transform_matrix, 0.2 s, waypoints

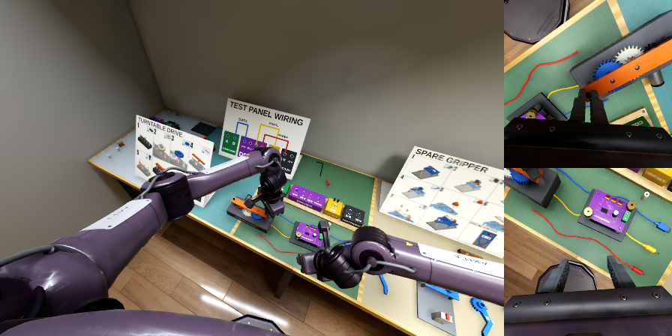R 372 -120 123, 35 13 -93, 32 -95 -1, 60. L 521 32 84, -1 0 -100, 79 62 0, 7. Base. Camera 133 15 779, 65 14 -75, 20 -98 0
right matrix: 0.880 0.323 0.348 0.372 0.298 -0.946 0.125 -0.120 0.370 -0.007 -0.929 0.123; gripper: 0.060
left matrix: -0.618 0.786 -0.007 0.521 0.786 0.618 0.004 0.032 0.008 -0.003 -1.000 0.084; gripper: 0.007
base: 0.000 0.000 0.000

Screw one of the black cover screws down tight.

right matrix: 0.880 0.324 0.349 0.372 0.298 -0.946 0.127 -0.120 0.371 -0.008 -0.929 0.123
left matrix: -0.217 0.976 -0.006 0.522 0.976 0.217 -0.001 0.031 0.000 -0.006 -1.000 0.084; gripper: 0.000
